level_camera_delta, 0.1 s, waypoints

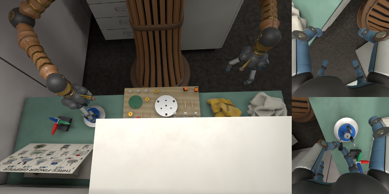R -442 963 317, 0 100 0, -84 0 -54, 11, tips 0 -15 178, 115 0 177, 0 15 179, -116 0 177. L 456 1016 515, 0 100 0, -100 0 2, 150, tips 0 85 179, 85 0 179, 0 -84 179, -84 0 179. Base. Camera 1125, -10 94 34, 99 10 0

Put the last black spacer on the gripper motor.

R500504500501499500489t500508495i500500500m499486492r500500500 L501501500500500500499t500500500i500500500m500500500r500500500 B500500500
